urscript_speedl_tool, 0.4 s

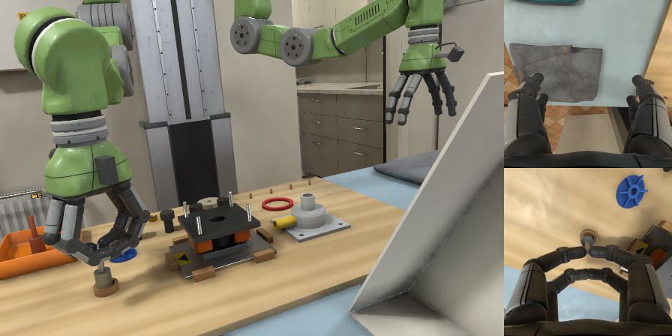R -206 212 437, 0 100 0, 63 0 78, 2, tips 18 -9 130, 18 9 130, -18 5 129, -18 -5 129. L 365 127 836, 0 100 0, -91 0 -41, 126, tips 18 74 147, 18 -74 147, -18 -74 147, -18 74 147. Base. Camera 280, -2 25 97, 100 9 0

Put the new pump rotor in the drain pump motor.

speedl(in_tool([-0.001, 0.001, -0.033, 0.00, 0.00, 0.00]), a=5) # right
rq_move(255) # right
set_thumb([0.000, 0.000, 0.000]) # right
set_index([0.000, 0.000, 0.000]) # right
set_middle([0.000, 0.000, 0.000]) # right
set_ring([0.000, 0.000, 0.000]) # right
speedl(in_tool([0.000, 0.000, 0.000, 0.00, 0.00, 0.00]), a=5) # left
rq_move(0) # left
set_thumb([0.000, 0.000, 0.000]) # left
set_index([0.000, 0.000, 0.000]) # left
set_middle([0.000, 0.000, 0.000]) # left
set_ring([0.000, 0.000, 0.000]) # left
set_base([0.000, 0.000, 0.000])
